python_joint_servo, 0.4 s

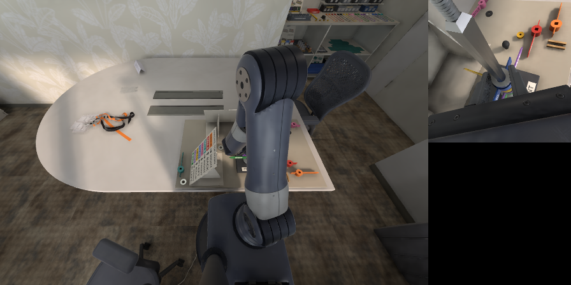R joints -18 36 125 -88 46 -25, 407 -55 192, 41 -62 -67, -84 -55 0, 32. Torso joints 545. Base. Head 0 56. Camera 11 154 818, 56 0 -83, 0 -100 0
arm.servo_j([-0.309, 0.636, 2.186, -1.541, 0.795, -0.437])
arm.gripper.move(0.032)
torso.move(0.545)
base.move(0.000, 0.000, 0.000)
head.move(-0.002, 0.979)

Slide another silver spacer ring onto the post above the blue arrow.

arm.servo_j([-0.312, 0.636, 2.184, -1.537, 0.797, -0.441])
arm.gripper.move(0.048)
